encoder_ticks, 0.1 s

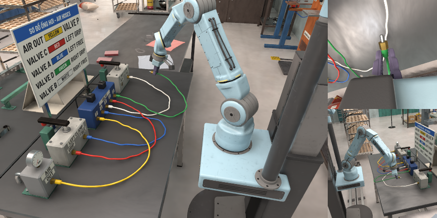R joints 30 29 -14 106 13 40 -55, 474 -330 119, 24 -7 -97, -27 -96 1, 13. Torso joints 504. Base. Camera 199 798 692, 16 -80 -58, -98 -20 0
2391,2380,1885,3254,2197,2506,1422,13,504,0,0,2048

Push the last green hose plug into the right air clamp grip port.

2385,2381,1888,3244,2193,2513,1424,0,504,0,0,2048
